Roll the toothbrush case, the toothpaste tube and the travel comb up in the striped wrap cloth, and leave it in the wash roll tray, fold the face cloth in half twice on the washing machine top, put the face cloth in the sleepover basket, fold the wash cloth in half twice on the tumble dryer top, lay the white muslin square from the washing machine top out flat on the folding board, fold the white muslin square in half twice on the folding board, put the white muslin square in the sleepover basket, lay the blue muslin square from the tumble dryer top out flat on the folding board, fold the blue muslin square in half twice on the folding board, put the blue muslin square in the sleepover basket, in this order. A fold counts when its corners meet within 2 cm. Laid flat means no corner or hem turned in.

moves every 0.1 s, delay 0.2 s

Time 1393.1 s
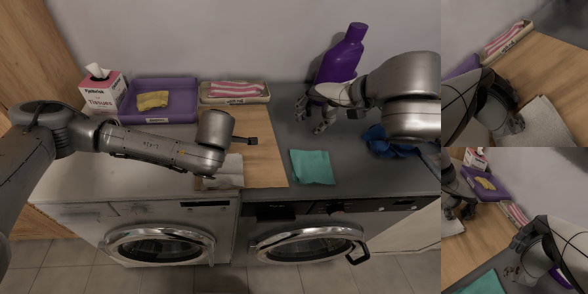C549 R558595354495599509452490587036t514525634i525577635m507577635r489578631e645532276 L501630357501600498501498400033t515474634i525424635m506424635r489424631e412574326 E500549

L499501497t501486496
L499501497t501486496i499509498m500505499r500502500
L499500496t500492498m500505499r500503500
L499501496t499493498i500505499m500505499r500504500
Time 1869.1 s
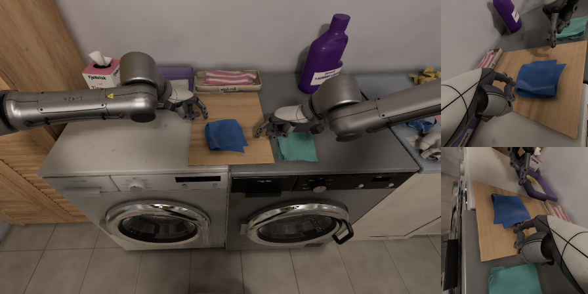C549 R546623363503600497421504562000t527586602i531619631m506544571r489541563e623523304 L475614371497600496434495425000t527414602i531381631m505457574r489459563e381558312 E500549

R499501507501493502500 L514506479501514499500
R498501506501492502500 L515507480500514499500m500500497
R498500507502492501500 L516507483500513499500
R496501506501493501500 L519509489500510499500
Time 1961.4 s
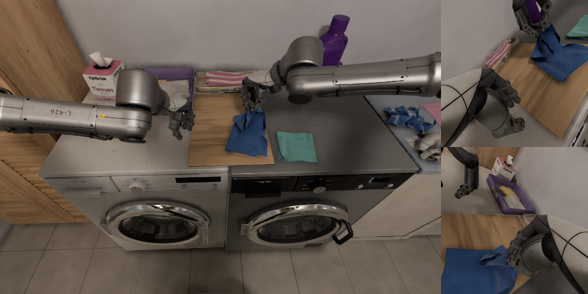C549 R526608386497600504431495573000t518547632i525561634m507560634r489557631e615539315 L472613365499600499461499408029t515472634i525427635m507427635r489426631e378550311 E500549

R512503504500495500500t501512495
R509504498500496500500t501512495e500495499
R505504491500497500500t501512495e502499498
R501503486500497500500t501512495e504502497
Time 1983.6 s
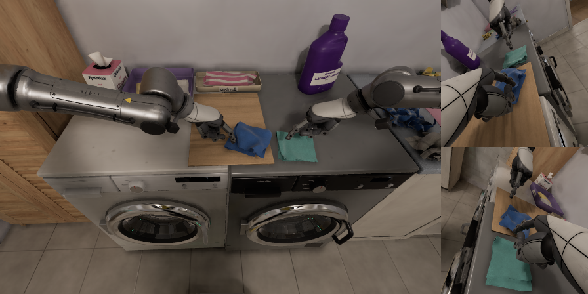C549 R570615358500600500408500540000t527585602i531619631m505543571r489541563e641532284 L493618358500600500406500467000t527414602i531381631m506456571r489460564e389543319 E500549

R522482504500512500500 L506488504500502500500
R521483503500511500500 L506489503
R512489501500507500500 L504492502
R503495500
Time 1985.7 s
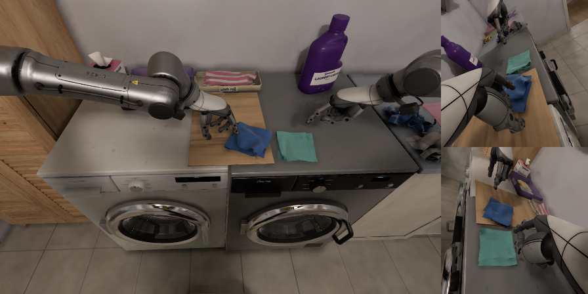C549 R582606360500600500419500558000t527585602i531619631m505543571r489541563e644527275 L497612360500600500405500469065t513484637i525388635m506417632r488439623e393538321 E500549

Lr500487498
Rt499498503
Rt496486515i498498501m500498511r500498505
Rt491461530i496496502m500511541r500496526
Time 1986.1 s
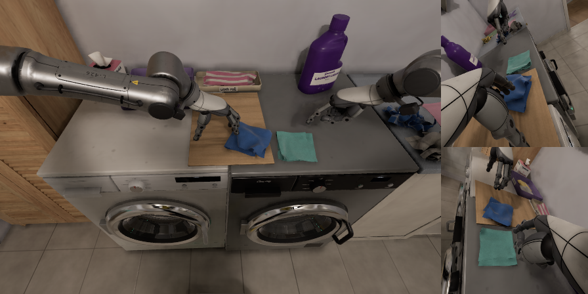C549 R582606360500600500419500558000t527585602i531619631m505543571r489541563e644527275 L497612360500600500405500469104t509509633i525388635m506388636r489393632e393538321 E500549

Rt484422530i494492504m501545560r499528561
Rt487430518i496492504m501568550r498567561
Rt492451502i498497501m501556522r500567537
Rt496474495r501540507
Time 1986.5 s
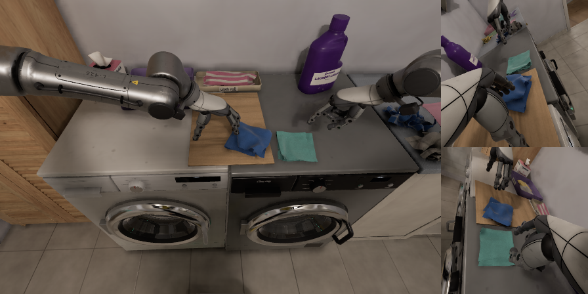C549 R582606360500600500419500558023t518546633i527615634m505554614r489538596e644527275 L497612360500600500405500469104t509510633i525388635m506387636r489387631e393538321 E500549

Rm500510499r501517498
Rr500510498
Rt500501500i500502499m500499500r500504499 L503500499500501500500t501495501i500504501m500504500r500504500
R498498498t500507502m500498500 L510501499500502500500m500501499r500505500
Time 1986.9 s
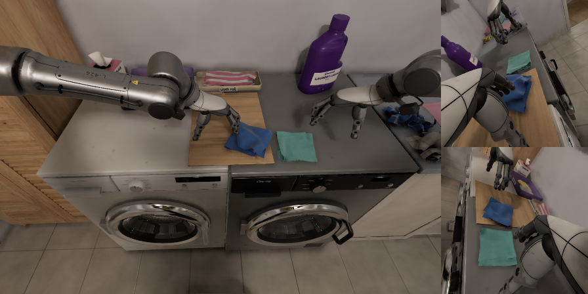C549 R582606360500600500419500558101t509493634i525608636m506610636r489606633e644527275 L497612360500600500405500469104t509510633i525388635m506387636r489387631e393538321 E500549

Rt500503501i500504499m500499500r500499500 L515502500500503500500t500490502i500507502m500502500r500507500
R498498499500500499500t500502500i500502499m500497500r500497500 L517502500500503500500t500498500i500503500m500501500r500501500
Rt500502499m500495500r500496500 L516501500500503500500t501497499i500505499m500505500r500503500
Ri500498499r500496500 L516501499501503500500t501496499i500506499m500508500r500505500e517499508
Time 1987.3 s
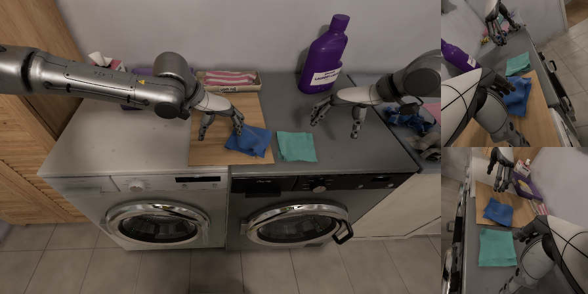C549 R582606360500600500419500558097t509495634i525606637m506610635r489611632e644527275 L501613360500600500404500472097t510504634i525393636m506389635r489392631e397538323 E500549

Rt501503500i500497500m500495500r500496500 L515501499501503499500t501492500i500509500m500510500r500509500
Rt501505500i500497500m500495500r500496500 L516501499500503499500t502490500i500506500m500510500r500510500
R498499498t501505500i500496500m500495500r500496500 L516502500500503500500t502489500i500506500m500511500r500511500
Rt501504500m500495500r500496500 L516501501500503500500t501491500i500505500m500511500r500510500
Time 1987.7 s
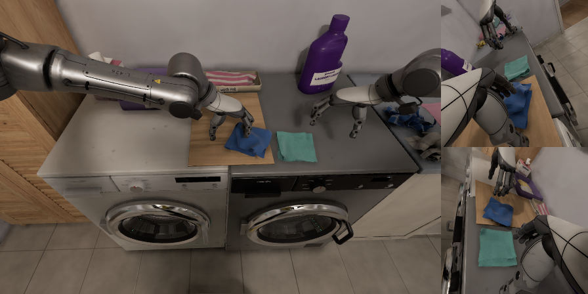C549 R581606360501600500419501558092t510498634i525606636m506605635r489606632e644527275 L508614361500600500403500476082t511498634i525401635m506398635r489398631e403539326 E500549

Rt501505500i500495500m500495500r500496500 L516501499500503500500t501491500i500507500m500511500r500510500
R498498499t501505500m500495500r500496500 L516501499501503500500t501497500i500509500m500505500r500505500
Rt501505500i500494500m500495500r500495500 L516502499500503500500t501496500i500510500m500505500r500505500
Rt501505500i500497500m500495500r500495500 L515503500500503499500i500506500m500505500r500505500
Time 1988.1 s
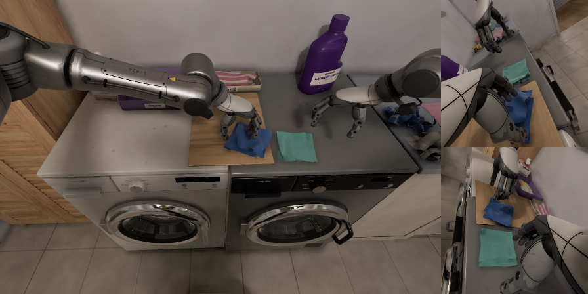C549 R581606360501600500419501558080t511504634i524601636m506598635r489601631e644527275 L515615361500600499402500480059t513486634i525409635m506412635r489412631e410540329 E500549

Rt501505500i500495500m500495500r500495500 L515506500t501494500i500505500m500505500r500505500
Rt501504500m500495500r500495500 L514511499501502499500t501497500i500505500m500505500r500505500
Rt501504500i500494500m500495500r500495500 L512514498501502500500t501496500i500505500m501505500r500505500
Rt501504500i500492500m500495500r500495500 L511514498500502500500t501497500i500505500m501505500r500505500
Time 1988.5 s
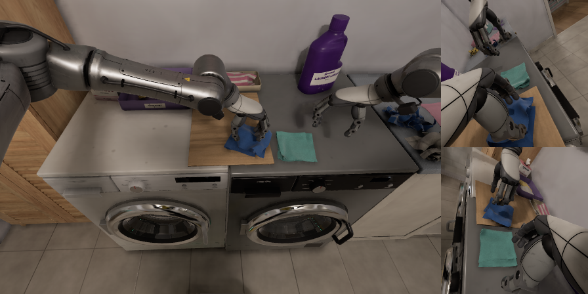C549 R581606360501600500419501558068t512510634i524595636m506592635r489594631e644527275 L522617361500600499401500484047t513481634i525418635m506418635r489418631e416542331 E500549

Rt501504501i500490500m500495500r500495500 L510514498500502499500t501496500i500504500m500505500r500505500
Rt501504501i500496500m500495500r500495500 L510514498501502499500t501496500i500503500r500503500
Rt501504500i500496500m500495500r500495500 L507515498t501496500e511510502
Ri500495500m500495500r500495500 L504517499t500499500i500502500
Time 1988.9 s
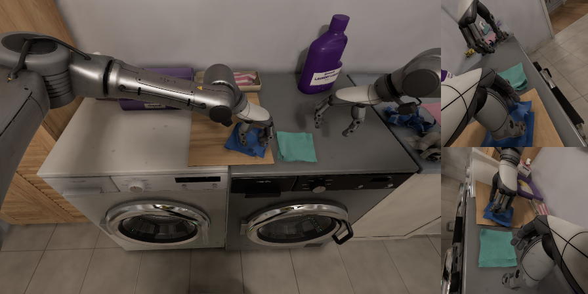C549 R581606360501600500419501558055t513515634i524586636m506586636r489588631e644527275 L527623361500600499401500487036t514477634i525425635m507424635r489424631e422547332 E500549

Rt501504500r500495500 L500514499t500494499i500505499m500503499r500505500
Rt501504500r500496500 L499507498t500499500i500499500m501500500r499500500
Rt500504499i500497499m500498499 Lt500497500i500501500m500501500r500502500
R499499498t500501500i500499500m500499500 Lt500494499i500503500m500502500r500504500
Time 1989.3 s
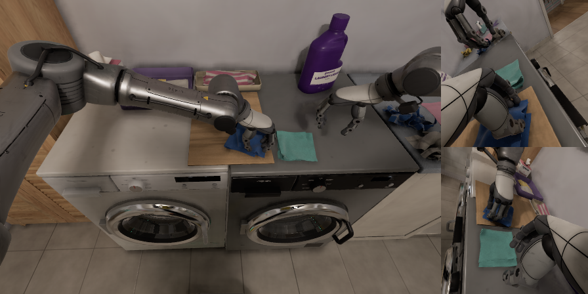C549 R581605360500600500419500558044t513519634i524580636m506580635r489582632e644526275 L530629361500600500401500488029t515473634i525428635m506427635r489427631e425550333 E500549

Rt500501500 Lt500496499i500504499
Lt500498500r500505500
L499500499t499501501m500501500r500503500
L499502499t499502501i500499501
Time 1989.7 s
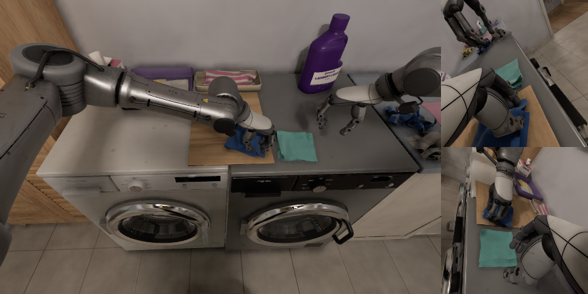C549 R581605360501600500419500558040t514522634i524578636m506578635r489579631e644526275 L530630361501600500401501488021t516467633i525431635m506429635r489431631e425551333 E500549

L499504499r500501500
L499504499i500500501m500501500r500502500
L499505499
L499504499
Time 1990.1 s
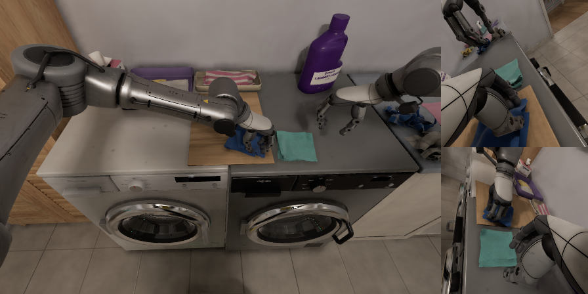C549 R581605360501600500419500558039t514523634i524578636m506578635r489579631e644526275 L530630361501600500401501488022t515468634i525431635m506430635r489434631e425551333 E500549

L498503499
hold
hold
hold
hold
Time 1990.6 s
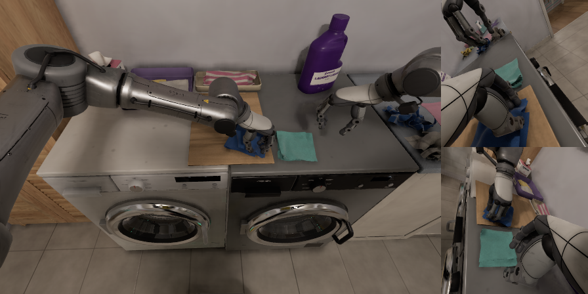C549 R581605360501600500419500558039t514523634i524578636m506578635r489579631e644526275 L530630361501600500401501488021t515469634i525432635m506431635r489436631e425551333 E500549

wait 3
L498502499
hold
L499503499499501500500
hold
L498502499500500500500
hold
hold
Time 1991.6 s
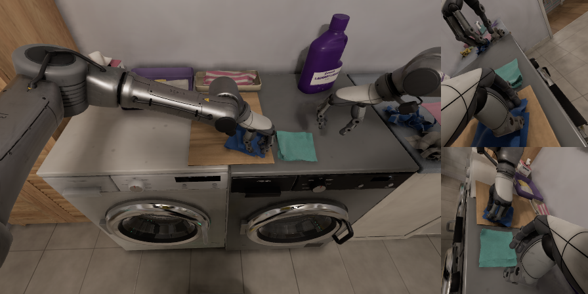C549 R581605360501600500419500558039t514523634i524578636m506578635r489579631e644526275 L530630361501600500401501489021t515469634i525432635m506431635r489436631e425551333 E500549

hold
L499503499
Lt500502500i500498500m500499500r500496500
Lt500501500r500494500
L498503499500500499500r500494500
Li500499500r500499500
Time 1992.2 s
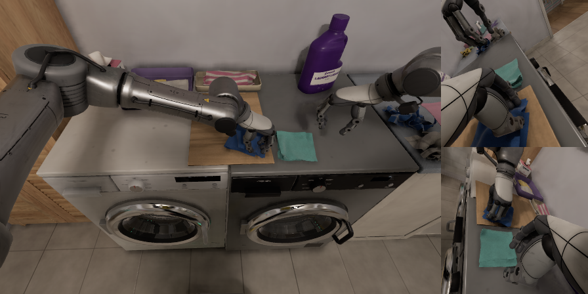C549 R581605360501600500419500558039t514523634i524578636m506578635r489579631e644526275 L530630361501600500401501489021t515469634i525432635m506431635r489435631e425551333 E500549

Lt500496499i500503499m500501500r500504500
L499503499500500499500t501489497i499507498m500503499r500505500
Lt501482495i499510497m500505499
L498503498t501482495i499509498m500505499
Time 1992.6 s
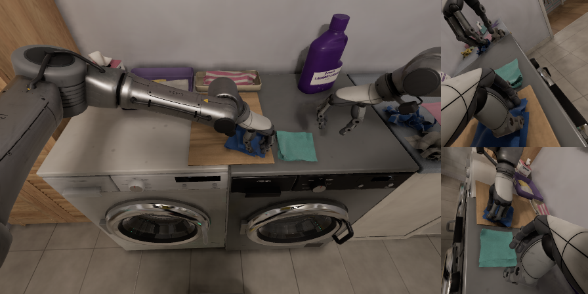C549 R581605360501600500419500558039t514523634i524578636m506578635r489579631e644526275 L530631361501600500401501489021t516468633i525431635m506430635r489432631e425552333 E500549

Lt500488496r500501500
Lt499493498m500503500r500502500
Lt499497499i500504499r500503500
Lt499500501i500502500
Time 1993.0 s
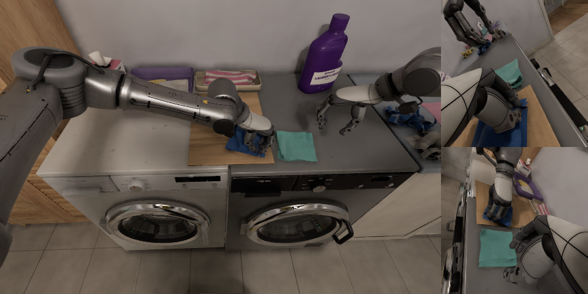C549 R581605360500600500419500558039t514523634i524578636m506578635r489579631e644526275 L530631361502600500401502489002t518455630i524438634m507434633r489435631e424552333 E500549

Lt499502501i500501500m500501500r500502500
L498502498500500500500t499504502i500500501m500500501r500502500
L498503498t499504502
L498504498500500499500t499501501i500501500m500501501
Lt499499500i500502499m500502500r500502500
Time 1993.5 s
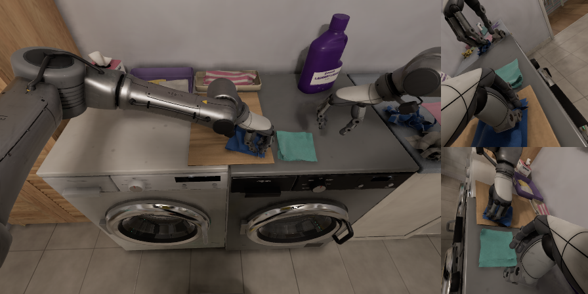C549 R581605360501600500419500558039t514523634i524578636m506578635r489579631e644526275 L530631361503600500401503489003t518457632i524439634m507435634r489439631e424552333 E500549

Lt500496499i500504499m500503500
L498504499500500499500t500496499
Lt500496499
Lt500497499r500502500
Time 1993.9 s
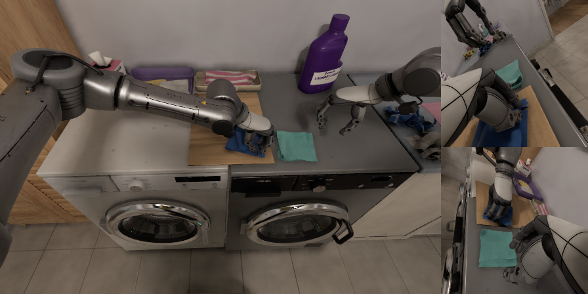C549 R581605360501600500419500558039t514523634i524578636m506578635r489579631e644526275 L530631361504600501401504489002t518456632i524440634m507436634r489440632e424553333 E500549

Lt499498500i499503499
Lt499499500i499502499
Lt499500500
Li500501500m500501500
Lt499498500i500503500m500502500
Lt500490497i499507498m500504499
Lt501482492i498512495m500507497
L498504498t502481492i498513495m499507497r500502500
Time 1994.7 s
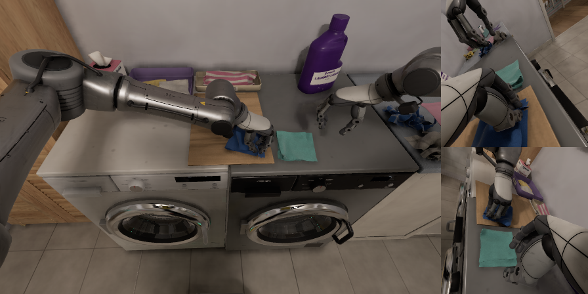C549 R581605360501600500419500558039t514523634i524578636m506578635r489579631e644526275 L530631362505600501401505489001t518456633i524440635m507438635r489442632e423553333 E500549

Lt502481492
Lt502481492
Lt502481492
Lt502481492m500507498
Lt502481492
Lt502480491m500507497
Lt502480492i498514495m500507497
L499499499500500500500t502480492
L498497500t502480491i498514494r500501499
L497495501t502479491m500508497r500502499
L497492500t502479491
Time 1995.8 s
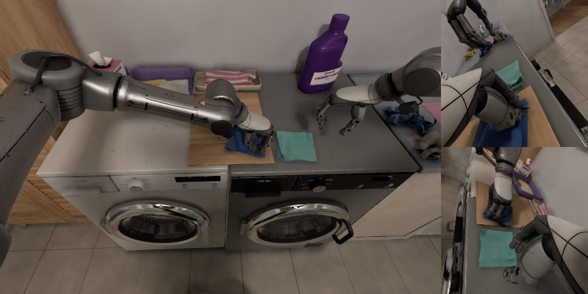C549 R581605360501600500419500558039t514523634i524578636m506578635r489579631e644526275 L530630361505600501401505489000t518456633i524441636m506439635r489444632e423553333 E500549

L497489500t502479491r500501500
L498488500499500500500t502479491
L498488501t502479491
L498488501t502479491
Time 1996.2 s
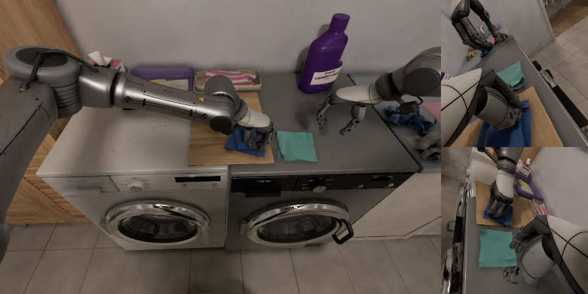C549 R581605360501600500419500558039t514523634i524578636m506578635r489579631e644526275 L529628362505600501401505489000t518455633i525441635m507439636r489445631e422551332 E500549

L498488501t502479491
R499499499 L498489501t502479491i497515494
L498490501t502479491
L499493500t502479491
